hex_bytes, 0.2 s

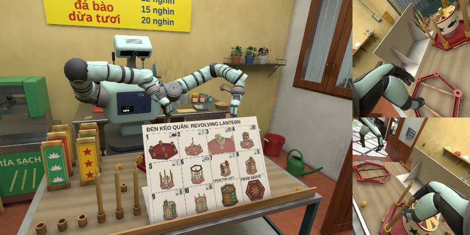R -26 308 910, 25 96 12, 61 -6 -79, 3, tips 13 28 104, 13 49 105, 5 38 53. L 285 324 957, 0 100 0, 21 0 98, 40, tips 13 -13 104, 18 -66 105, 4 -66 105. Base. Camera 510, 1 33 94, 100 -3 0

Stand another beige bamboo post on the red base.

7F77F7829800800800FF58008008008008008008008008008008008008008008007FE800800800800800800800800800800800800
